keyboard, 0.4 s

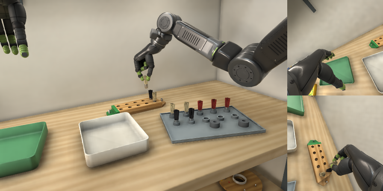R -7 197 774, 1 100 0, -90 1 44, 1, tips 15 35 124, 16 58 125, 7 45 62, -10 43 56, -22 42 51. L -279 34 460, 0 100 0, 57 0 -82, 96, tips 15 12 123, 21 -106 124, 4 -106 125, -13 -107 122, -28 -104 102. Camera 322, -2 33 94, 100 7 0

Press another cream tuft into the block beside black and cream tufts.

R> a11 f29 w6 x1 thumb 1 0 0
